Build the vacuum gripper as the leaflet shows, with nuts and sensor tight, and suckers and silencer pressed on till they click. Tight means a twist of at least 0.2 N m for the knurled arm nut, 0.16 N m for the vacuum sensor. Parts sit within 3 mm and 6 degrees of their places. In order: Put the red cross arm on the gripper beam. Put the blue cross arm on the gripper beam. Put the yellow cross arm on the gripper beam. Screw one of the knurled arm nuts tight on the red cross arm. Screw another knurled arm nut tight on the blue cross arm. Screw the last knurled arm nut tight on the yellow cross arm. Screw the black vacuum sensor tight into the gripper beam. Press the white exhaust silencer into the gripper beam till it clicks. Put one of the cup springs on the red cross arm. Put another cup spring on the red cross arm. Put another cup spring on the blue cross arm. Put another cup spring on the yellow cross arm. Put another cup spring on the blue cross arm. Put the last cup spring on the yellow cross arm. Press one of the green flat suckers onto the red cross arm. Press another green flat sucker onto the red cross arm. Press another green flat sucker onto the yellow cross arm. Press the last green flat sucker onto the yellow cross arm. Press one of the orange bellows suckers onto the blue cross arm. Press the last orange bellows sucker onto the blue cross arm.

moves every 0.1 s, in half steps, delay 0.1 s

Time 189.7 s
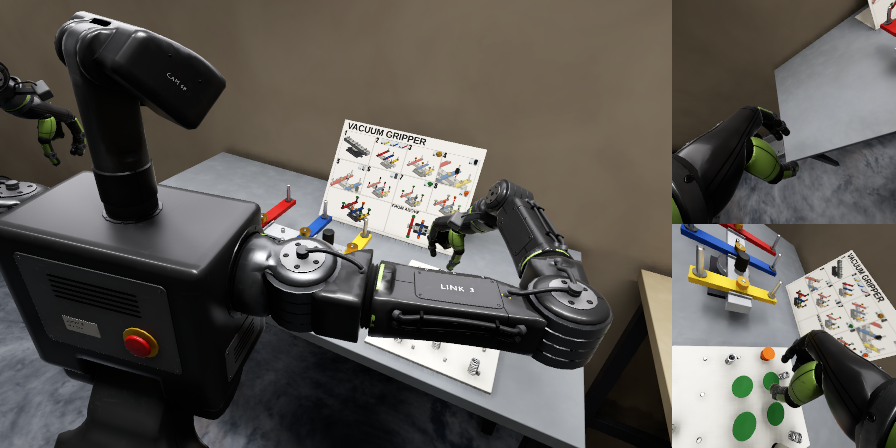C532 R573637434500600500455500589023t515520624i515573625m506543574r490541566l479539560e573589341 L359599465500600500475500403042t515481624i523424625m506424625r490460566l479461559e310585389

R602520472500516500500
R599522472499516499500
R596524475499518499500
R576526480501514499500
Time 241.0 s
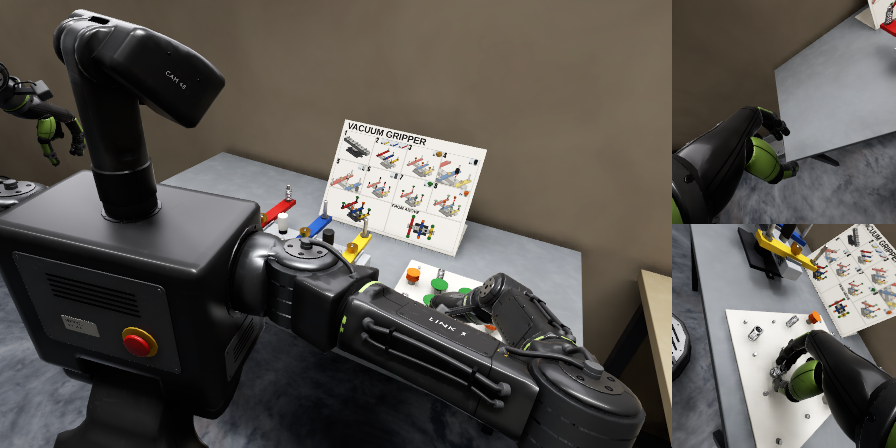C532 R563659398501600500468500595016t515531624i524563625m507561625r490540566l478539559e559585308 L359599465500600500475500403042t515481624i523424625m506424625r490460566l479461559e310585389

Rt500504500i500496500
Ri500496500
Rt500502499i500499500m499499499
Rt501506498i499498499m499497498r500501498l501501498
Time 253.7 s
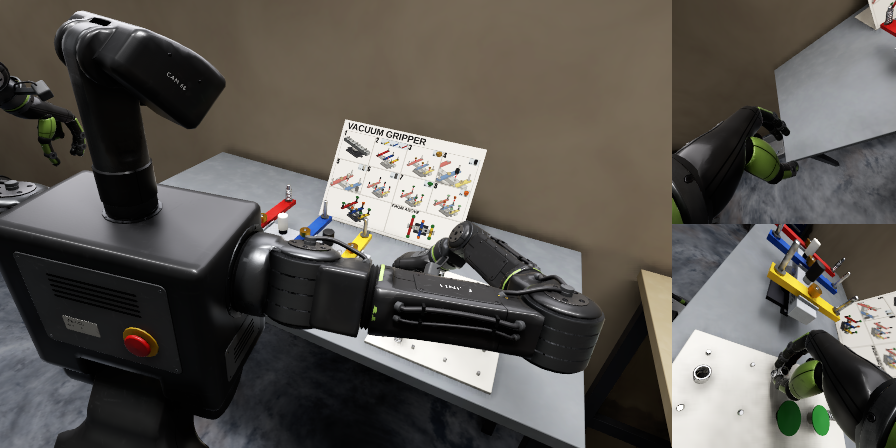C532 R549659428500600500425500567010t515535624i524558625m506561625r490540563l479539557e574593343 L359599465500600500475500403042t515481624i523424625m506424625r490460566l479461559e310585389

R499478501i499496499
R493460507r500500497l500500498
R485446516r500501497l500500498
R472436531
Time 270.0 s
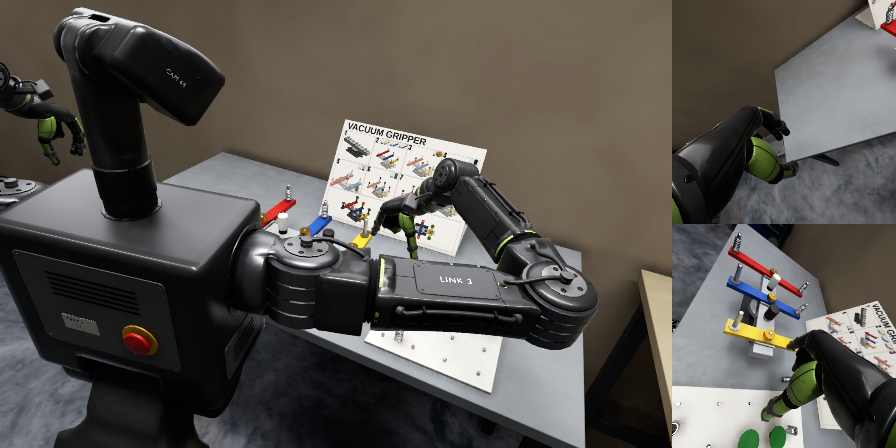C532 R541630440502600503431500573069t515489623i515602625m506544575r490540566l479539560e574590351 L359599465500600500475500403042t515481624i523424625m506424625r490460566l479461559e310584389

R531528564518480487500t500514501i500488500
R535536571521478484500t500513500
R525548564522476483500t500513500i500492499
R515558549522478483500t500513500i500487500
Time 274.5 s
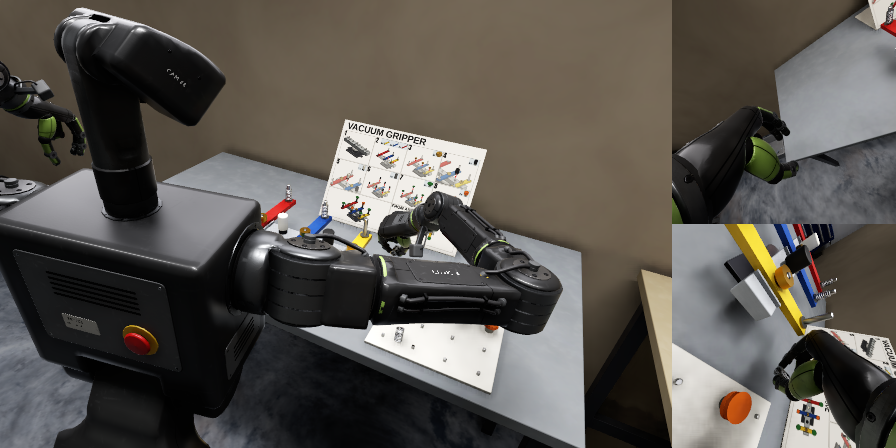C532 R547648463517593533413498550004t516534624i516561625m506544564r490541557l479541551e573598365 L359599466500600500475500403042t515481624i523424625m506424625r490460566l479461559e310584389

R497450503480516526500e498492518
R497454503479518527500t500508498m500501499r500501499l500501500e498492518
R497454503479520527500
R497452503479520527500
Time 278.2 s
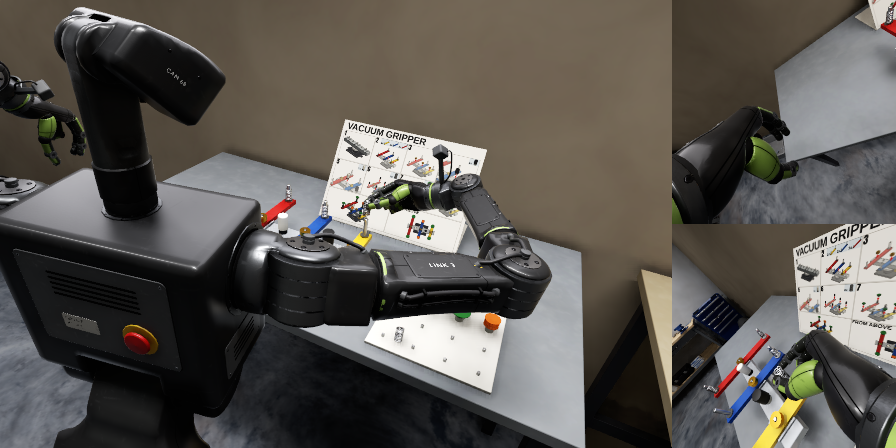C532 R529620464410542486491514599004t516534624i516561625m506545562r490543556l478542551e572598371 L359599466500600500475500403042t515481624i523424625m506424625r490460566l479461559e310584388

hold
R501498499501500501500
R501500499506500500500
R501502499511500501500
R503502497514500501500
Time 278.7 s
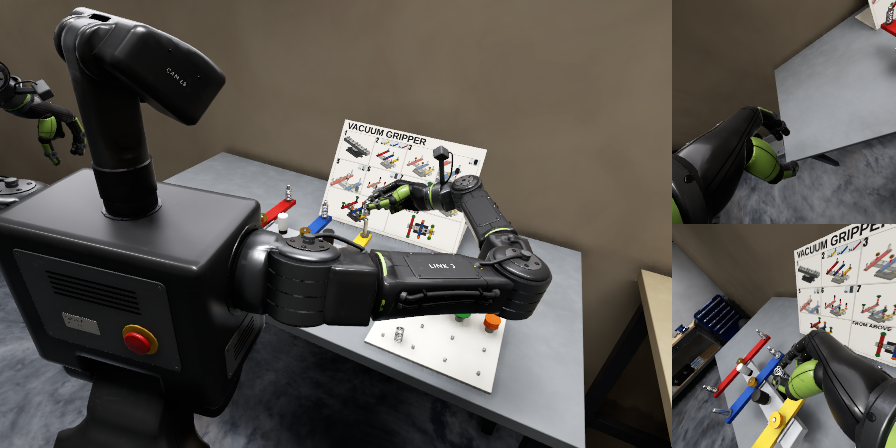C532 R529620464410542488491510599004t516534624i516561625m506545562r490543556l478542551e572599371 L359599466500600500475500403042t515481624i523424625m506424625r490460566l479461559e310584388

R503502497514500501500t500507498i501491497
R502504496
R500506497503500500500
R499508499
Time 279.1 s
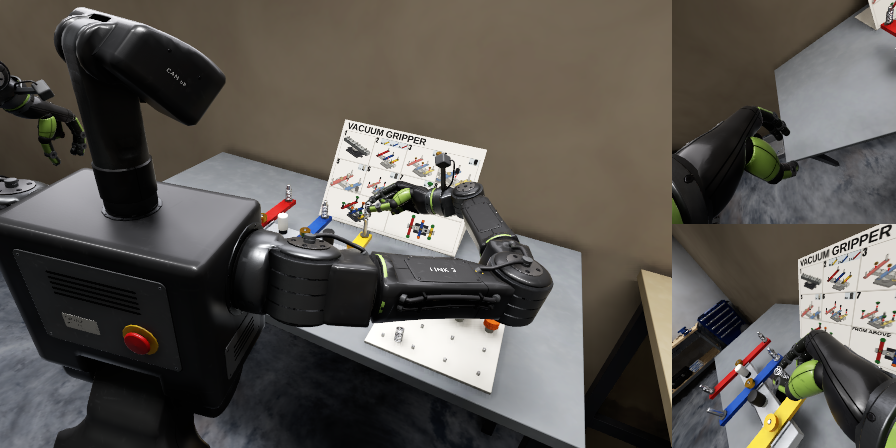C532 R529621464410542490491503600004t516534624i516560625m506545562r490543556l478542551e572600369 L359599466500600500475500403042t515481624i523424625m506424625r490460566l479461559e310584388

R499508499
R499508499
R500508500
R500508500
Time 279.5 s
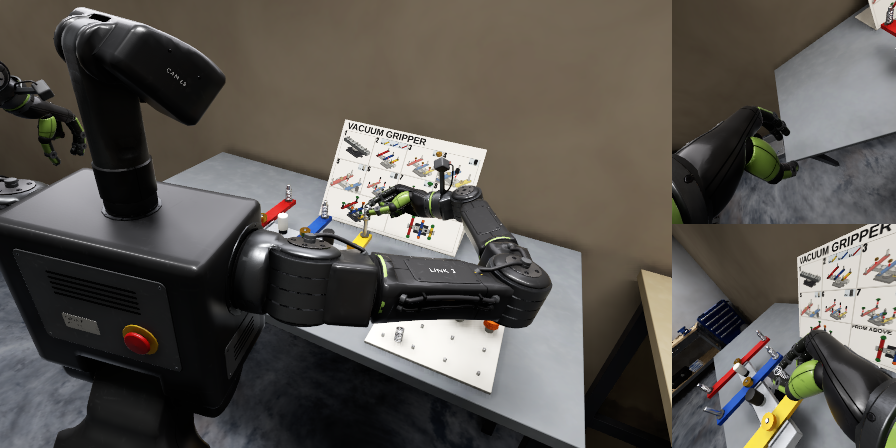C532 R529623464410542490491503600004t516533624i516560625m506545562r490543556l478542551e572601370 L359599466500600500475500403042t515481624i523424625m506424625r490460566l479461559e310584388

R500508497
R500506497
hold
hold
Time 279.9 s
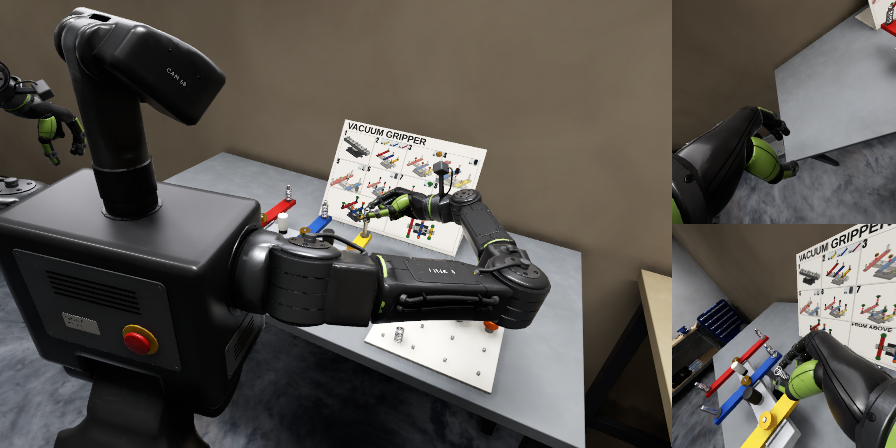C532 R529625464410542490491503600004t516533624i516560625m506545562r490543556l478542551e572602370 L359599466500600500475500403042t515481624i523424625m506424625r490460566l479461559e310584388

hold
R500516500
R500534500
R500540497
R500536497t500506498i501494498
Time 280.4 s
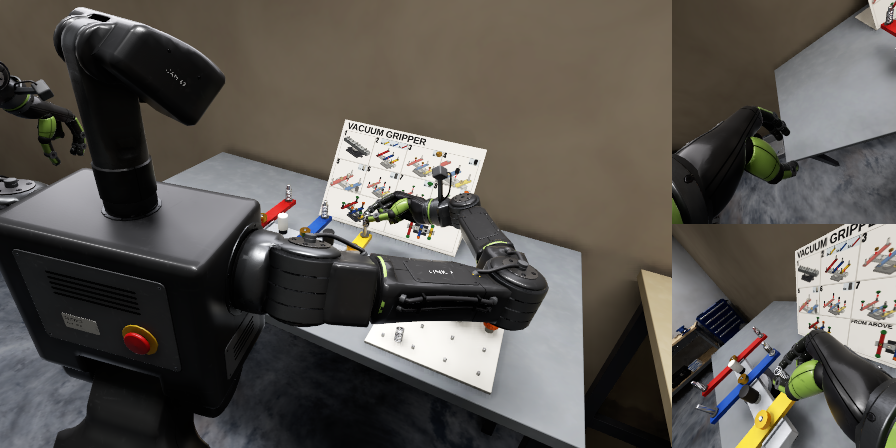C532 R529630464410542490491503600004t516533624i516560625m506545562r490543556l478542551e571604370 L359599466500600500475500403042t515481624i523424625m506424625r490460566l479461559e310584388

R500522497t500502499i500498499
Rt500499500i500501500
Rt500497500i500503500
Rt500495500i500504500
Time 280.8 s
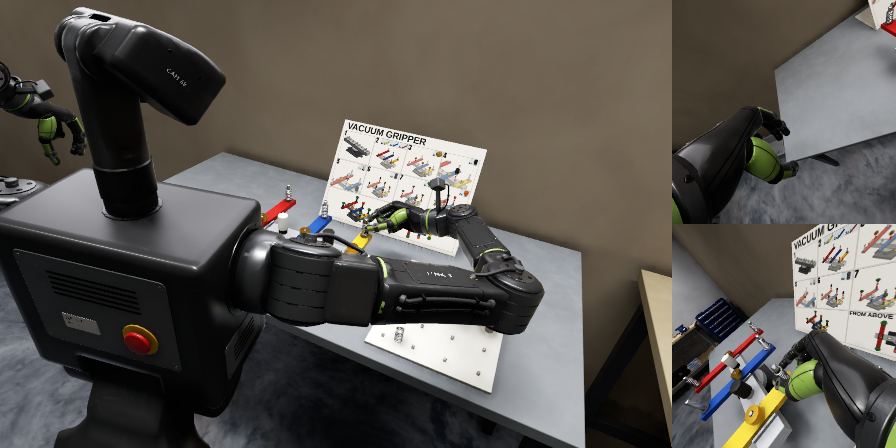C532 R529634464410542490491503600006t515532624i515562625m506545562r490543556l478542551e571605370 L359599466500600500475500403042t515481624i523424625m506424625r490460566l479461559e310584388

Rt500496500
Rt500497500i500503500m500500502r500499502l500499501
Rt500498500m500498507r500500504l501498505
Rt500496500i500504500m500499508r500499504l500499503
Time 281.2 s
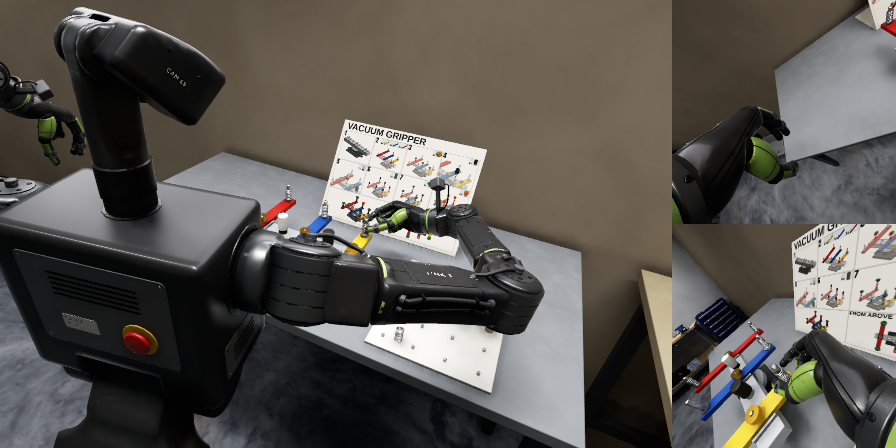C532 R529634464410542490491503600013t515528624i516566625m506545563r490542557l478542552e571605370 L359599466500600500475500403042t515481624i523424625m506424625r490460566l479461559e310584388

Rm500500505r500497504l501498505
R503496500501500499500m500501504r500497504l500499504
R517488501502498490500m500500502r500499505
R534482502504496480500m500500502
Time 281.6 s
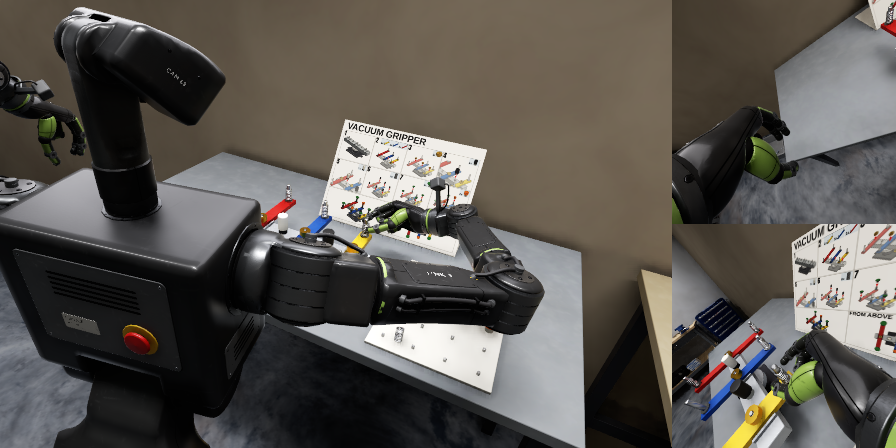C532 R530634464410543490491503600017t515525624i516569625m506544571r490540563l478539558e571605370 L359599466500600500475500403042t515481624i523424625m506424625r490460566l479461559e310584388

R545478499507494472500m500500502r500500502l501500501
R547480498509494468500r500500501
R538484495510494464500
R527490491509492462500m500499501l500500501
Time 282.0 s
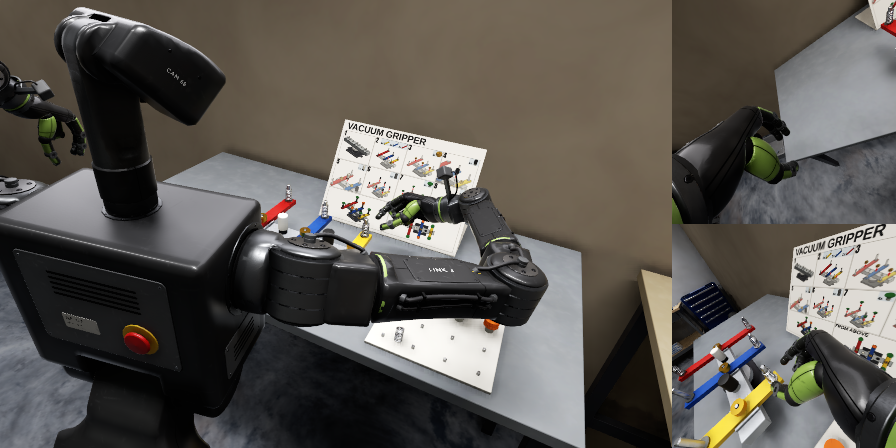C532 R540630464422562490487500599018t515524624i516569625m507544573r490540566l479539559e572600371 L359599466500600500475500403042t515481624i523424625m506424625r490460566l479461559e310584388

R522492488507492464500
R520494487507492464500
R520494487509494462500
R520494487509494462500
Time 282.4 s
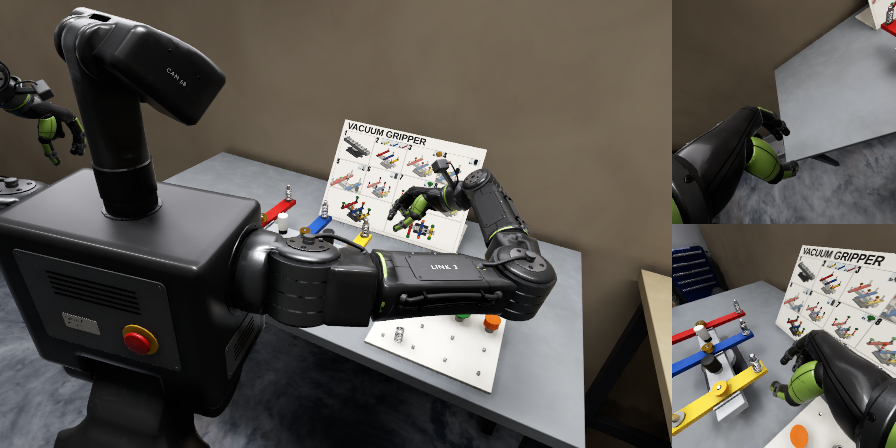C532 R545630462443582490481499598017t515524624i516569625m507543574r490540566l479539560e573596368 L359599466500600500475500403042t515481624i523424625m506424625r490460566l479461559e310584388

R519494485509492465500
R518494487509492465500
R520494487507492464500
R520496487507492464500
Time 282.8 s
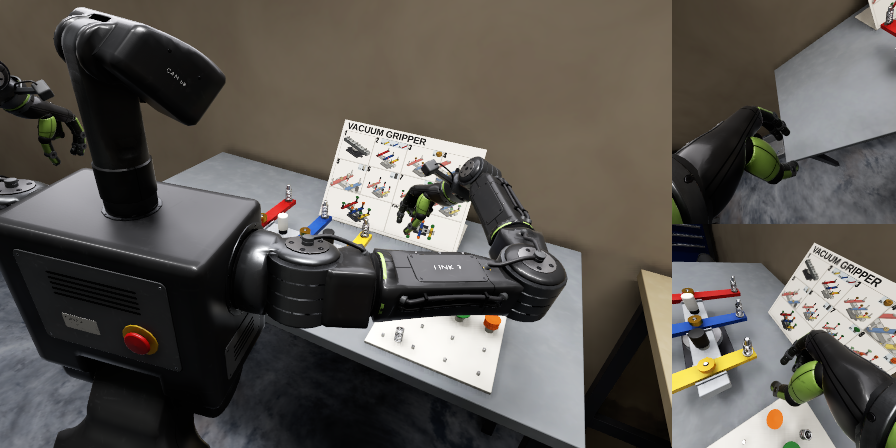C532 R551630459468594494476498597017t515524624i516569625m507543574r490540566l479539560e574593365 L359599466500600500475500403042t515481624i523424625m506424625r490460566l479461559e310584388

R520498487507492464500
R519496488509494465500
R515496489507494472500
R510498491505496479500
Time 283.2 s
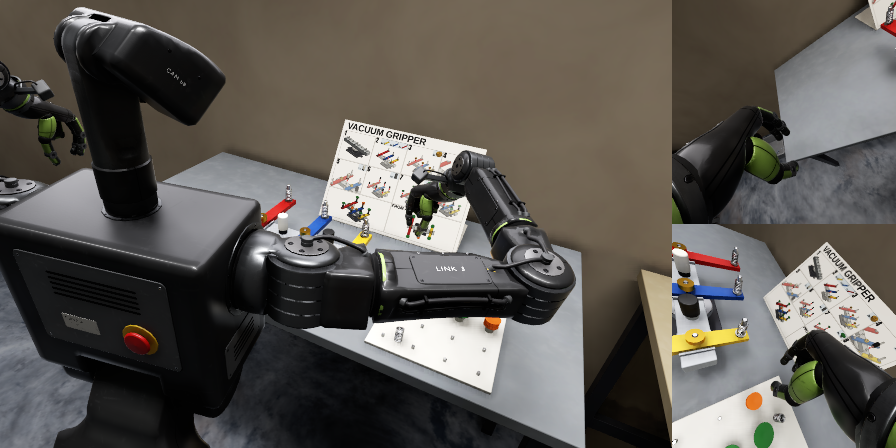C532 R556629457494600499470499595017t515524624i516569625m507543574r490540566l479539560e574592361 L359599466500600500475500403042t515481624i523424625m506424625r490460566l479461559e310584388

hold
R501498499
hold
hold
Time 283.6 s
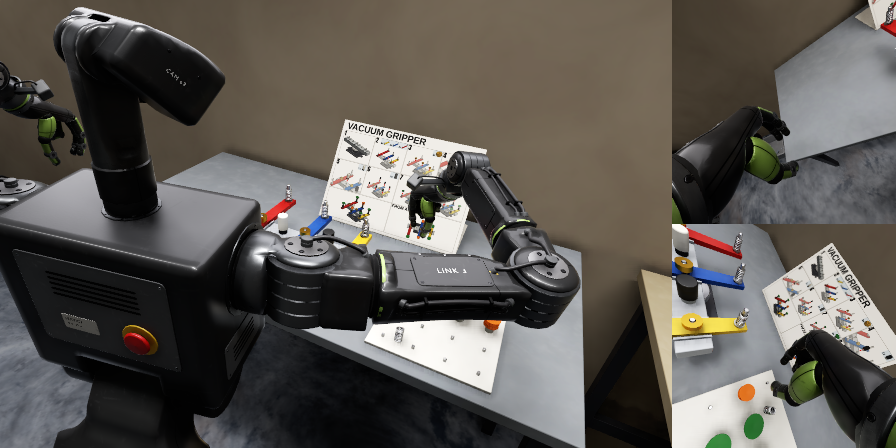C532 R557630456500600500469500595017t515524624i516569625m507543574r490540566l479539560e574591360 L359599466500600500475500403042t515481624i523424625m506424625r490460566l479461559e310584388

Ri499501501
Rt500496502i500506502m499500505
Rt500485502i502514502m499505523
Rt500473501i506527500m498528544
Rt500470498i506526499m498551545
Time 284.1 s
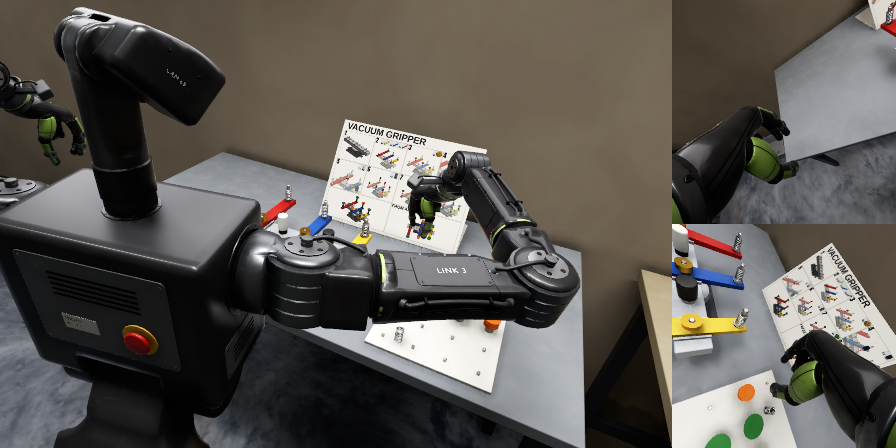C532 R557629456500600500469500595031t515515626i516579627m507544589r490540566l479539560e574591360 L359599466500600500475500403042t515481624i523424625m506424625r490460566l479461559e310584388

Rt500477497i506518498m500555527
Ri504510498m503534507
Rm502518499
hold
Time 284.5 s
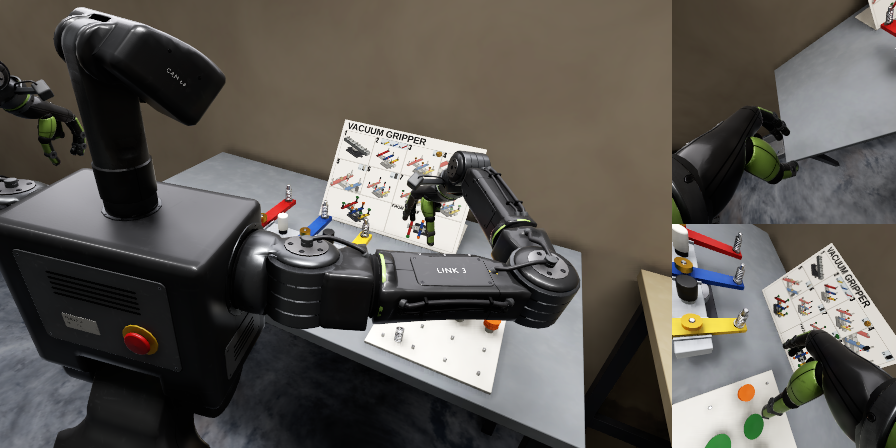C532 R557629456500600500469500595096t515489623i523604625m506600626r490540566l479539560e574591360 L359599466500600500475500403042t515481624i523424625m506424625r490460566l479461559e310584388

hold
hold
hold
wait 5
R513510496500492500500t500507502i500499501m500498501
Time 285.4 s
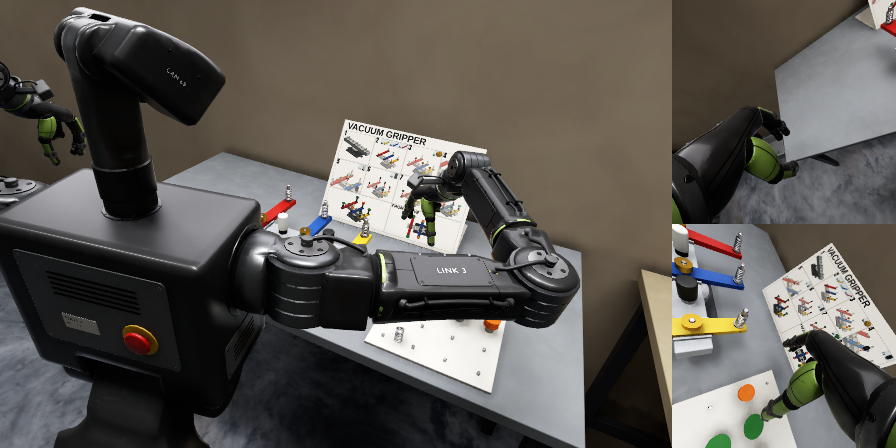C532 R557629456500600500469500595096t515488623i524604625m506606625r490540566l479539560e574591360 L359599466500600500475500403042t515481624i523424625m506424625r490460566l479461559e310584388

R526524493500484500500t500511503i500497501m500496501r500500499l500500499
R540538491500476500500t500514501i500489500m500489500r499500500l501500500
R547546490500472500500t500511500i500488500m500489500l501500500
R549548491500468500500t500507499i500490500m500489500
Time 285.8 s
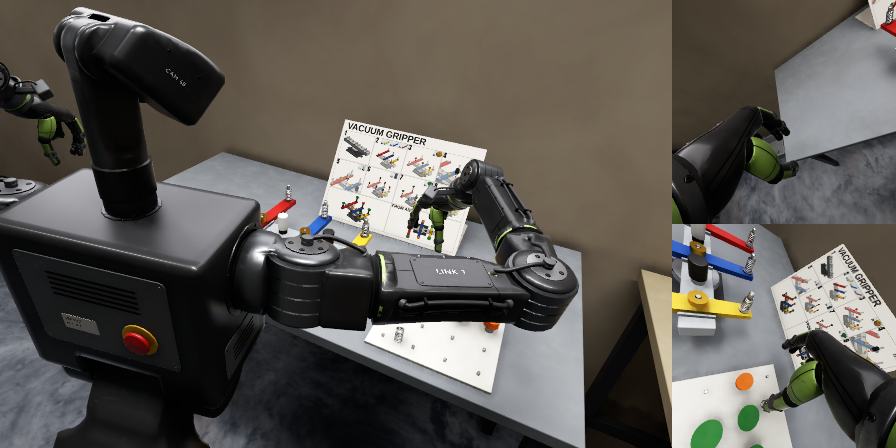C532 R565637455500600500454500589078t515502625i524594626m506596625r490540566l479539560e574594361 L359599466500600500475500403042t515481624i523424625m506424625r490460566l479461559e310584388

R546546491501468499500t500508499i500489500m500488500
R540542491501472499500t500512500i500488500m500488500r501500500
R533538492500478500500t500513500i500490500m500488500e498506521
R524534494500486500500t500511500i500489500m500488500
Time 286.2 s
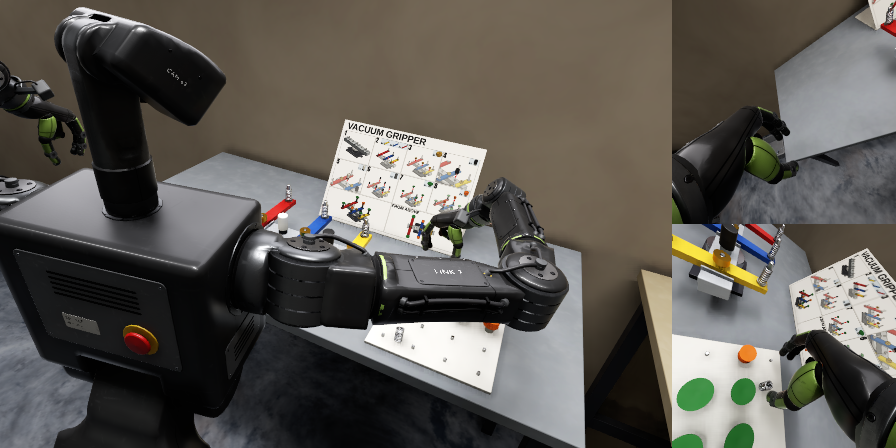C532 R574647453500600500437500577053t515514625i524581626m506582626r490540566l479539560e573596365 L359599466500600500475500403042t515481624i523424625m506424625r490460566l479461559e310584388

R516528497t500509500i500490500m500488500
R506518497t500501499i500497499m500498499
Rt500507499i500496499m500497499r500500498l500500498
Rt500499500i500498500r499500500l499500500
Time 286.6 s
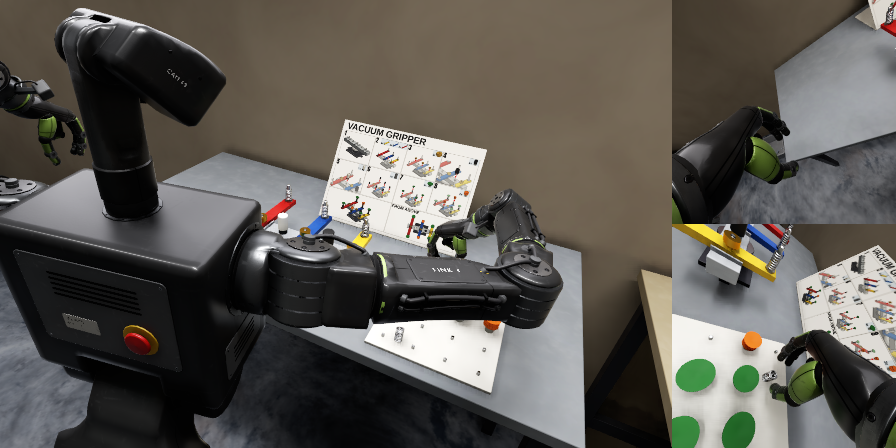C532 R576651453500600500435500576038t515521624i524573625m506574625r491540566l479539559e573597366 L359599466500600500475500403042t515481624i523424625m506424625r490460566l479461559e310584389

Rt500505500i500495500m500495500r499500499l500500499
Rt501508498i499494499m500493499r500500497l500500498
R500500497t500502500i500499500m501500500r500500501l500500501
R500514497t500498501i500502501m500501501
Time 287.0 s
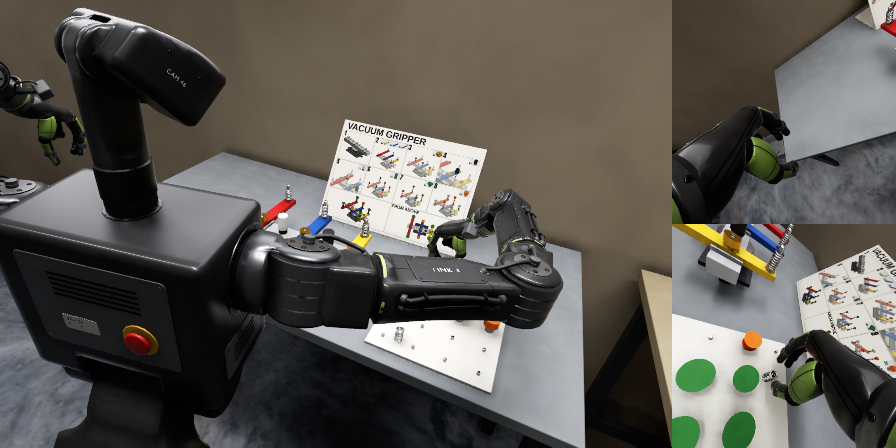C532 R576651453500600500435500576025t516528623i523567625m506568624r490540564l479539558e573597366 L359599466500600500475500403042t515481624i523424625m506424625r490460566l479461559e310584389

R497526497r500500502l500500502
R497530497
R499528499
R500518500
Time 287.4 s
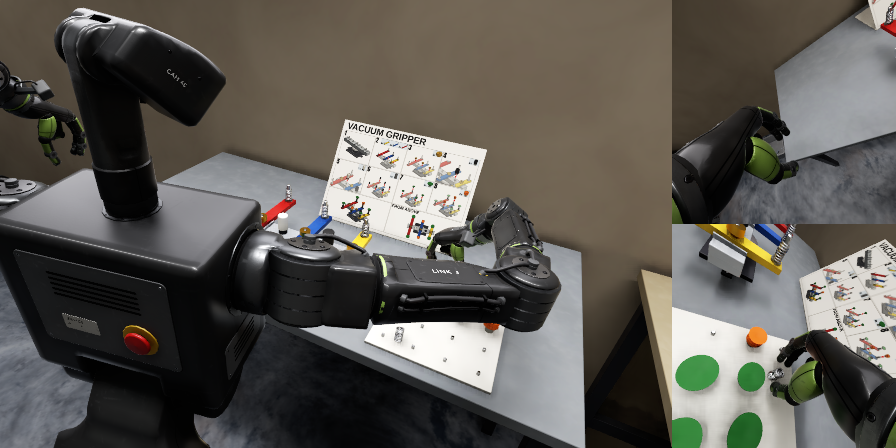C532 R576658452500600500435500576032t515523625i524570626m506570626r490540566l478539560e573599366 L359599466500600500475500403042t515481624i523424625m506424625r490460566l479461559e310584389

hold
R499500499
R499498499t500502500i500498500m500498500
Rt500507499i500496499m500497499l501500499
Rt500504500m500496500l501500500
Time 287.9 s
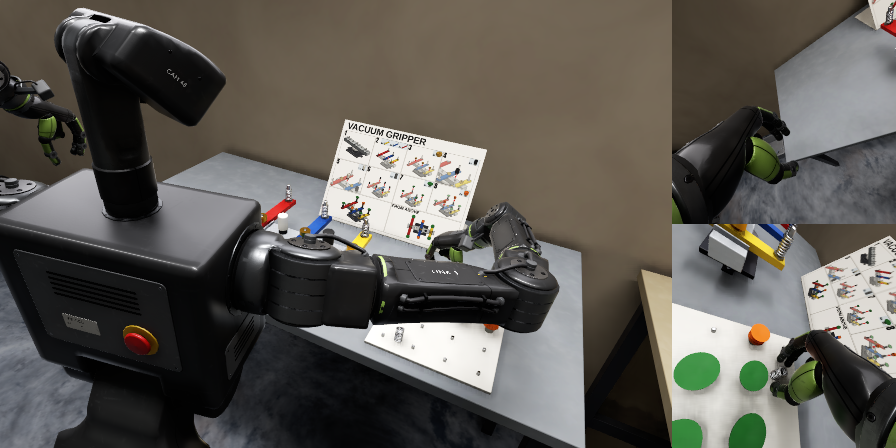C532 R576659452500600500435500576030t515524625i523569626m506569626r490540566l478539560e573600366 L359599466500600500475500403042t515481624i523424625m506424625r490460566l479461559e310584389

Rt500505499i500497499m500498499
Rt500499500i500501500m501500500
Rt500504499i500499500m500499499
Rt500503500i500497500m500496500
hold
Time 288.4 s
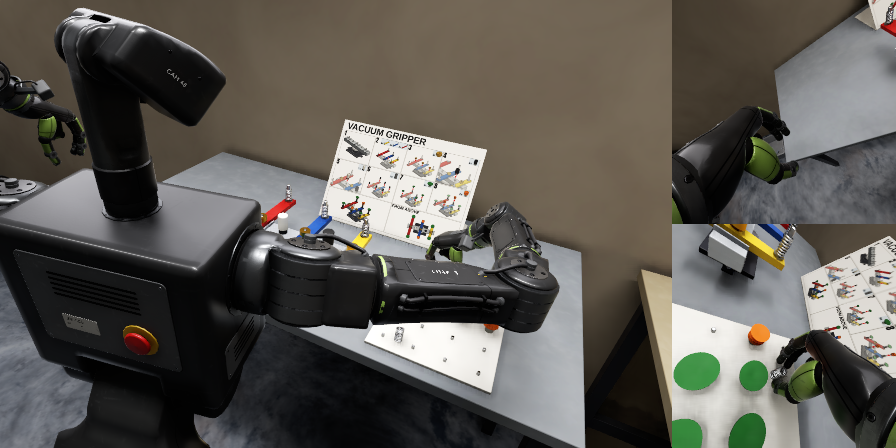C532 R576659452500600500435500576020t516530624i524566625m506566625r490540566l479539560e573600366 L359599466500600500475500403042t515481624i523424625m506424625r490460566l479461559e310584389

Rt499502501i500497501m500496501
Rt499503500i500497500m500496500
Rt500503500i500496500m500496500
Ri500498499m500499499
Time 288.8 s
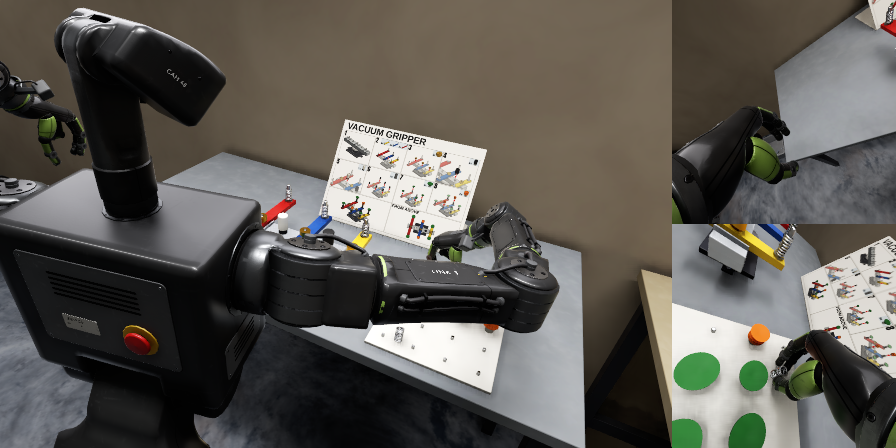C532 R576659452500600500435500576013t515533624i524561625m506560625r490540566l479539560e573600366 L359599466500600500475500403042t515481624i523424625m506424625r490460566l479461559e310584389

Rt501506498i500497499m500498499r500501498l500500499
Rt501508498i499497499m500497499r500500497l500500497
hold
R499488499t500506498i499496499r500500497l501500497
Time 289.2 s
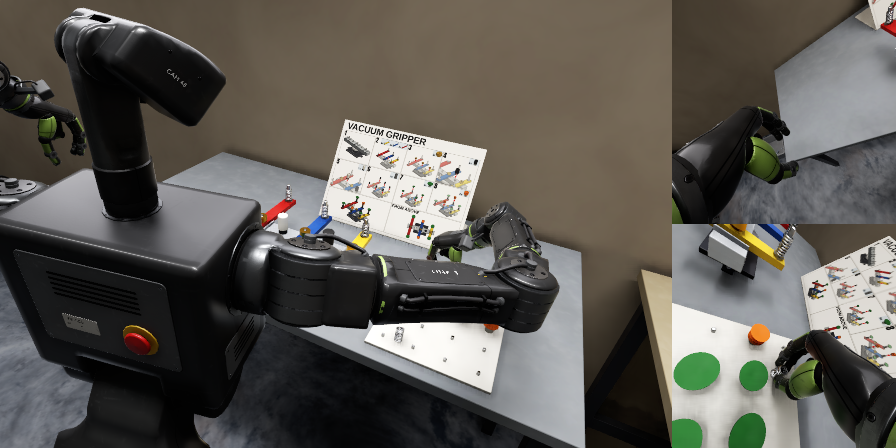C532 R576659452500600500435500576010t515535624i523561625m506560625r490540563l479539557e573600366 L359599466500600500475500403042t515481624i523424625m506424625r490460566l479461559e310584389

R499474499t500506498i500495499m500496498r500500497l501501498
R499456499l501501498
R493442498r500500497l500500498
R471434494500494500500
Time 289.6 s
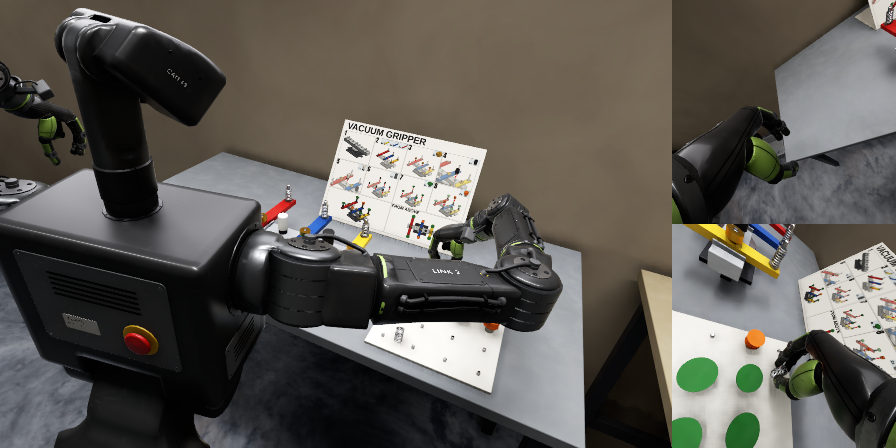C532 R575650452500600501435500576009t515535624i524560625m506559624r490540560l479540555e573597365 L359599466500600500475500403042t515481624i523424625m506424625r490460566l479461559e310584389

R442432490500488500500t500507498m500497499r500501497l500500498
R420442486500484500500
R406452486500482500500
R400460485499480501500t501508498m500496499r499501499l500501499
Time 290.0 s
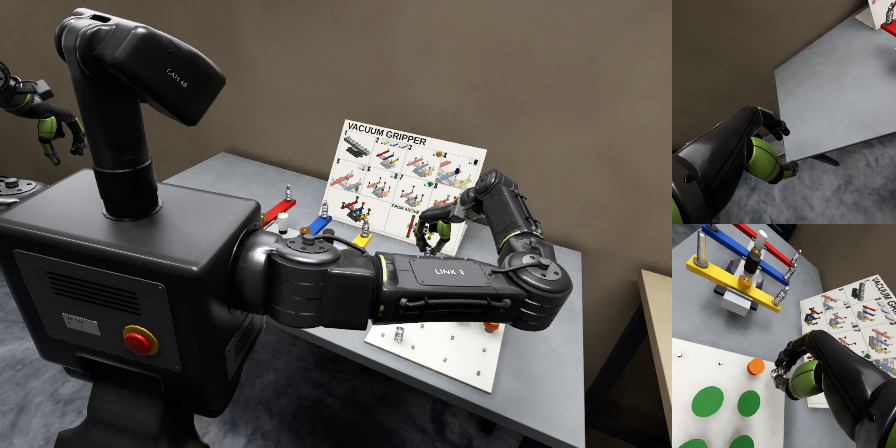C532 R559638450501600501427500568009t515535624i524560625m506559625r490541558l479540553e574595362 L359599466500600500475500403042t515481624i523424625m506424625r490460566l479461559e310584389

R400460485499480501500t501506498i499497499m500497499r499501499e501484504
R402462487500480500500t501507498m500496499l500501499e500486508
R403462485500482500500t501508498i499496499m500496498r500501499l500501499
R402464484499482501500t501506499i499497499
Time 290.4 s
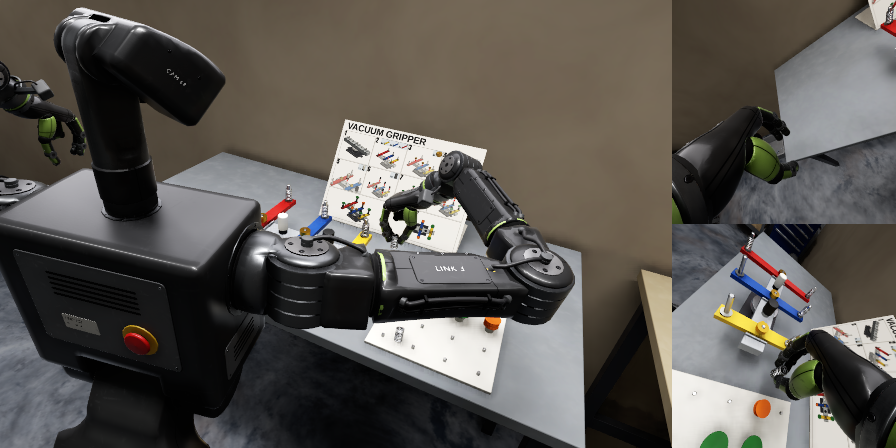C532 R538630447501600501418501557009t515535624i524560625m506559625r490542557l478541552e574592364 L359599466500600500475500403042t515481624i523424625m506424625r490460566l479461559e310584388

R402464484500480503500t501505499m500497499
R400466485500480503500r500501500
R399468484500480500500m500498499l501500501
R399470484500480500500r500500501e489488550
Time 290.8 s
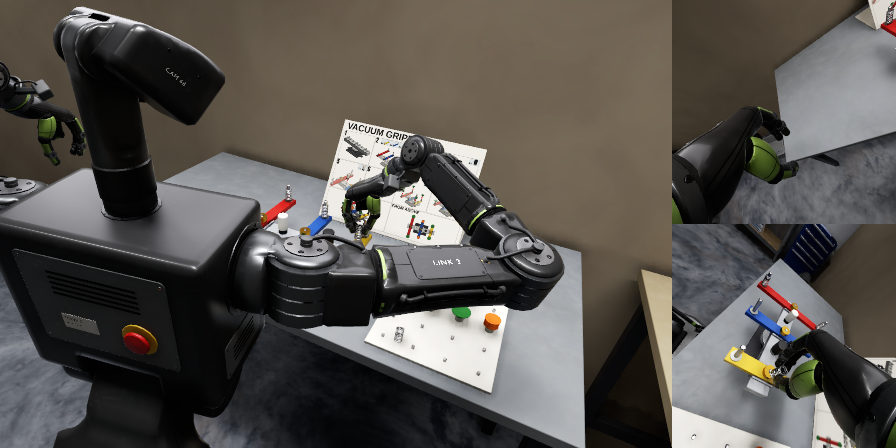C532 R516623444501600500410501544010t515535624i524560625m507559625r490543556l478542551e573592372 L359599466500600500475500403042t515481624i523424625m506424625r490460566l479461559e310584388

R400470485499480501500
R400472485500480503500
R402472484501480501500
R407476484500480500500
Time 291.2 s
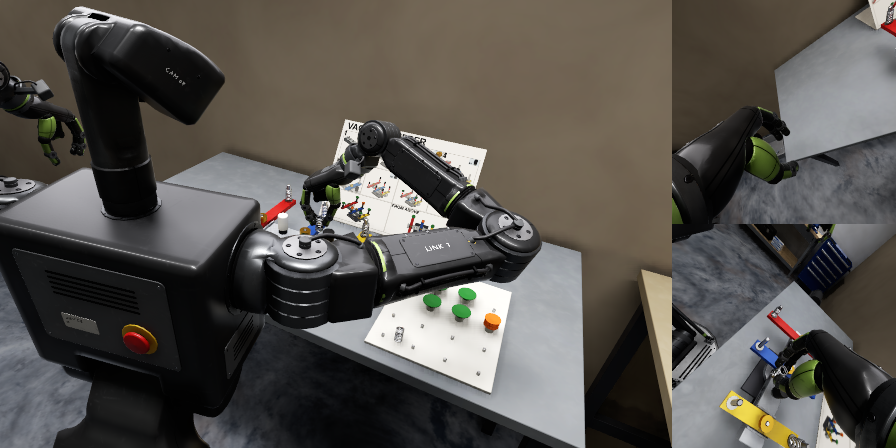C532 R494617441500600501405500530010t515535624i524560625m507559625r490542557l479542552e568589385 L359599466500600500475500403042t515481624i523424625m506424625r490460566l479461559e310584388

R418482488500482500500e469488564
R440492490500488503500e477488543 Le500502500
R461502492500494503500
R480516493
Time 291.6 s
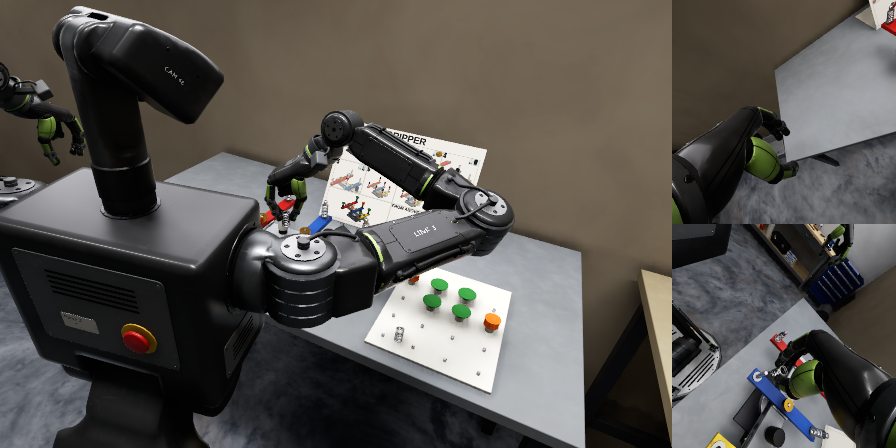C532 R480615439500600500402500521010t515535624i524560625m507559625r490542557l479542552e563587395 L359600466500600500475500403042t515481624i523424625m506424625r490460566l479461559e310584388

R495524494
R502518496
hold
hold
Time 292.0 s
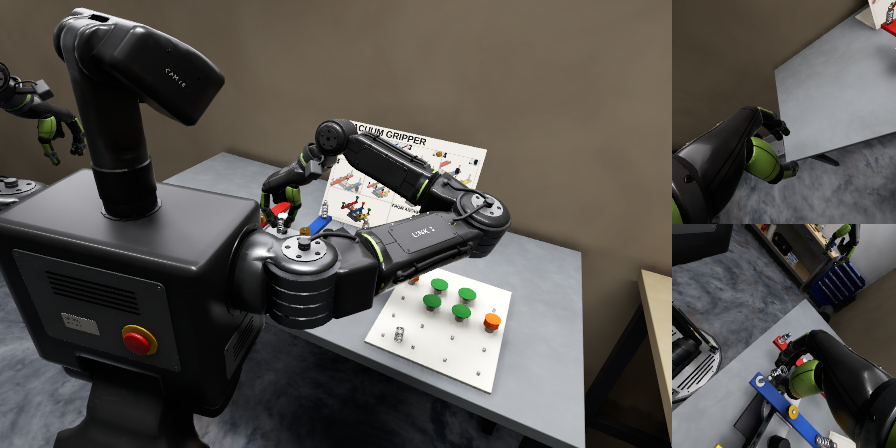C532 R479619439500600500402500521010t515535624i524560625m507559625r490542557l479542552e563589395 L359599466500600500475500403042t515481624i523424625m506424625r490460566l479461559e310584389

hold
R501500499
R504504499
R507508499
R506510497
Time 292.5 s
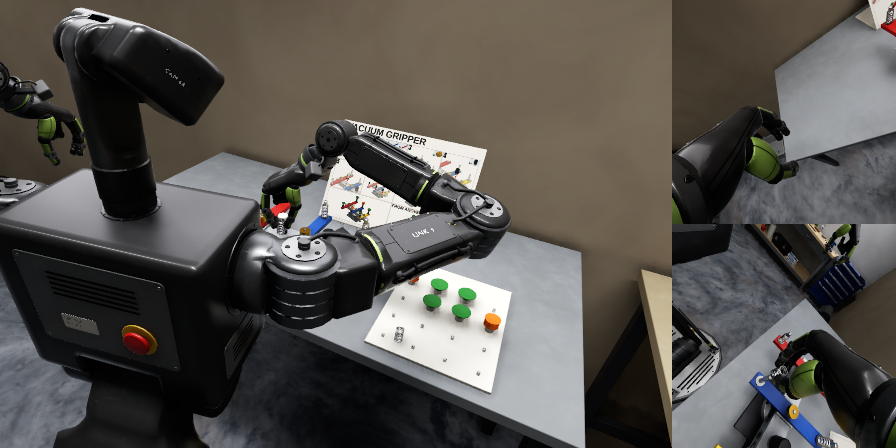C532 R480620439500600500402500521010t515535624i524560625m507559625r490542557l479542552e563590395 L359599466500600500475500403042t515481624i523424625m506424625r490460566l479461559e310584389

R503508497
R501508499
R501508499
R503508497
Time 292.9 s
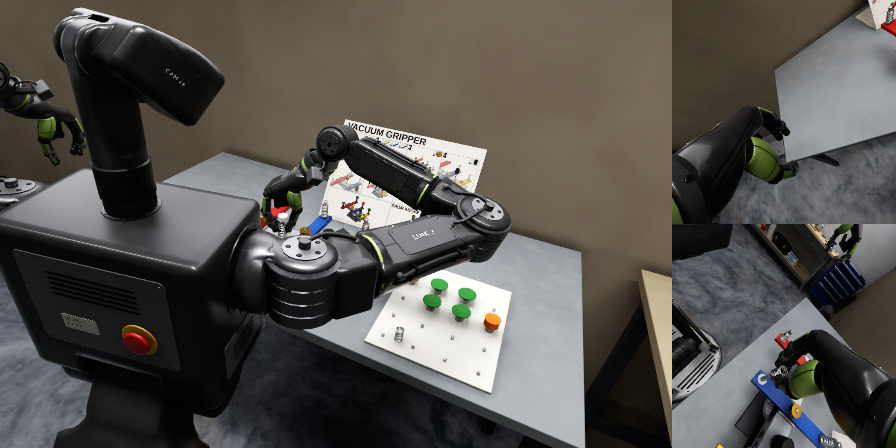C532 R480622439500600500402500521010t515535624i524560625m507559625r490542557l479542552e564591395 L359599466500600500475500403042t515481624i523424625m506424625r490460566l479461559e310584388

R503510497
R501510499
R501506499
hold
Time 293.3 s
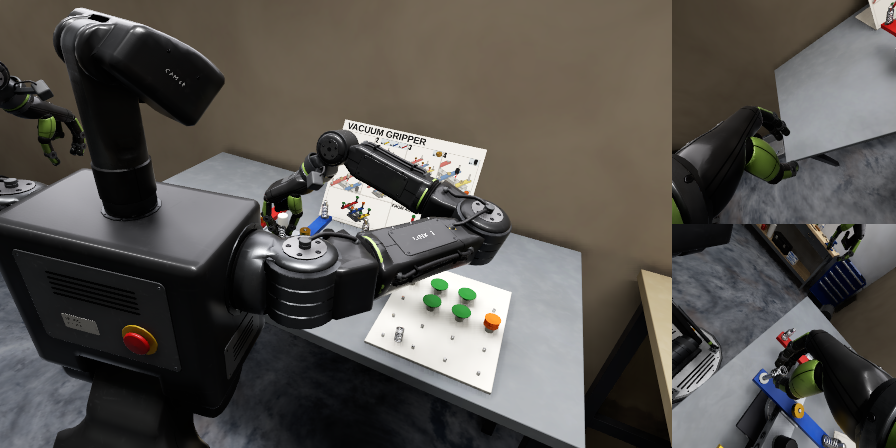C532 R480624439500600500402500521010t515535624i524560625m507559625r490542557l479542552e564592394 L359599466500600500475500403042t515481624i523424625m506424625r490460566l479461559e310584388

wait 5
R503498497
hold
hold
hold
R501520499t501508498m499497499
R501538499t501509497r500501499l500500499
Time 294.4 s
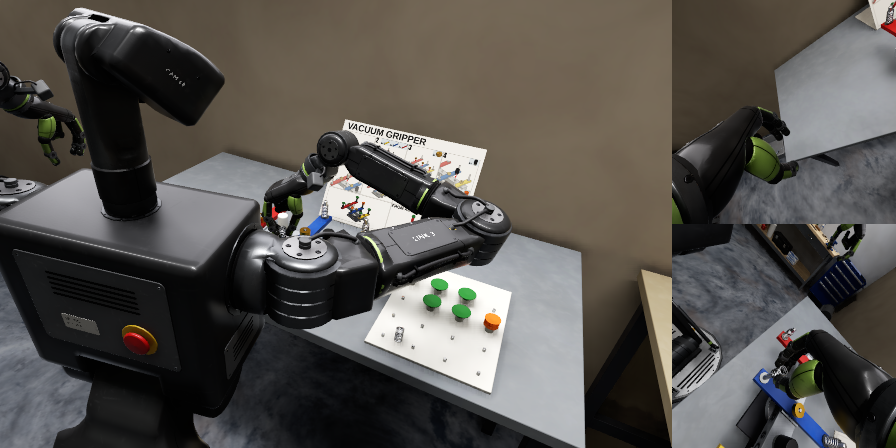C532 R480625439500600500402500521010t515535624i524560625m507559625r490542557l479542552e564593394 L359599466500600500475500403042t515481624i523424625m506424625r490460566l479461559e310584389

R501544499m500496498
R503538500t500506498m500497499
R501522499t500502500i500499500m500499500r500499500
R501506499t500499500i500501500m500501500r500499501l500500501
